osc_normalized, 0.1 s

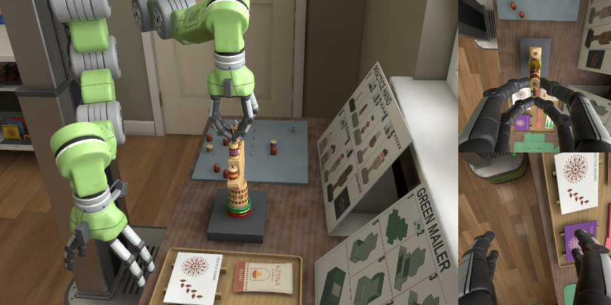R 201 -564 134, 0 1 -100, 98 -20 -1, 126, tips 18 -74 147, 18 74 147, -18 74 147, -18 -74 147. L 401 -288 269, 0 0 -100, 100 0 0, 12, tips 18 14 146, 18 -14 146, -18 -6 146, -18 5 146. Base. Camera 533 -1164 771, -14 84 -53, 99 13 -5

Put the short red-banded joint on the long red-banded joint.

[0.000, 0.000, 0.000, 0.000, 0.000, 0.000, -1.00, 0.000, 0.000, 0.000, 0.000, 0.000, 0.000, 0.000, 0.000, 0.000, 0.000, 0.000, 0.000, -0.003, 0.005, -0.008, 0.000, 0.000, 0.000, 1.00, 0.000, 0.025, 0.013, 0.000, -0.044, 0.019, 0.000, -0.037, 0.019, 0.000, 0.038, 0.019, 0.000, 0.000, 0.000]
